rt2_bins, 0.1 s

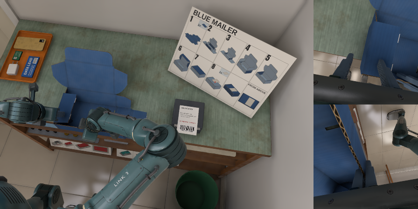R 398 -83 35, 0 43 -90, -100 -4 -2, 3. L 427 45 92, 35 0 -94, 4 -100 2, 56. Base. Camera 156 -402 984, 40 7 -92, 19 -98 1

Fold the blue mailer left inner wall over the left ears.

0 128 128 128 128 128 128 255 128 128 128 128 128 128 121 128 128 128
